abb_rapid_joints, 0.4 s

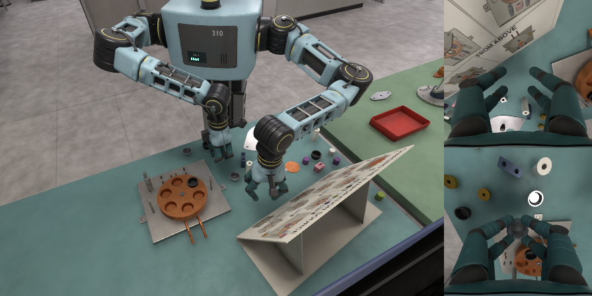R joints 102 -2 -110 91 102 -70 55, 380 86 948, 0 0 -100, 83 55 0, 10, tips 19 -14 129, 19 12 129, -19 12 129, -19 -14 130. L joints 74 50 -76 95 -100 92 -34, 503 241 961, 0 0 -100, 21 -98 0, 35, tips 19 25 131, 19 -26 131, -19 -26 131, -19 25 131. Torso joints 735. Base. Camera 911 220 1555, -67 -16 -72, -20 98 -3
T_ROB_R: MoveAbsJ [102.0,-1.9,-110.4,90.8,102.1,-69.6,54.9], vmax, fine, tool0;
T_ROB_R: g_MoveTo 10.1;
T_ROB_R: Set_thumb [18.8,-13.9,129.0];
T_ROB_R: Set_index [18.6,12.4,129.2];
T_ROB_R: Set_middle [-18.6,12.4,129.3];
T_ROB_R: Set_ring [-18.6,-13.6,129.8];
T_ROB_L: MoveAbsJ [74.1,50.2,-76.4,95.2,-100.0,92.1,-34.5], vmax, fine, tool0;
T_ROB_L: g_MoveTo 34.8;
T_ROB_L: Set_thumb [18.6,25.3,131.1];
T_ROB_L: Set_index [18.6,-25.7,130.8];
T_ROB_L: Set_middle [-18.6,-25.7,130.5];
T_ROB_L: Set_ring [-18.6,25.3,130.8];
Set_torso [735.1];
Set_base [0.0,0.0,0.0];

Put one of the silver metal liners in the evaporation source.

T_ROB_R: MoveAbsJ [101.3,0.4,-108.3,72.4,106.4,-76.5,32.6], vmax, fine, tool0;
T_ROB_R: g_MoveTo 0.2;
T_ROB_R: Set_thumb [18.1,-8.6,127.1];
T_ROB_R: Set_index [18.6,2.2,124.9];
T_ROB_R: Set_middle [-18.6,2.2,125.0];
T_ROB_R: Set_ring [-18.6,-0.6,124.8];
T_ROB_L: MoveAbsJ [74.2,50.3,-76.3,95.3,-100.0,92.1,-34.5], vmax, fine, tool0;
T_ROB_L: g_MoveTo 35.0;
T_ROB_L: Set_index [18.6,-25.6,130.9];
T_ROB_L: Set_middle [-18.6,-25.8,130.5];
T_ROB_L: Set_ring [-18.6,25.2,130.9];
Set_base [-0.1,-0.1,0.0];
